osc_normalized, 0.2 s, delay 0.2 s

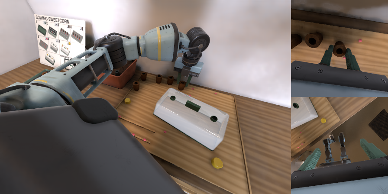R 339 -137 271, 0 0 -100, 0 -100 0, 110. L 626 224 52, 7 2 -100, 29 -96 0, 34. Base. Head 46 48. Camera 195 57 404, 47 48 -74, 72 -70 0

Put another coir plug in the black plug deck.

[0.000, 0.000, 0.000, 0.000, 0.000, 0.000, -1.00, -0.002, -0.003, 0.136, 0.000, 0.000, 0.000, 0.46, 0.000, 0.000, 0.000, 0.000, 0.000]
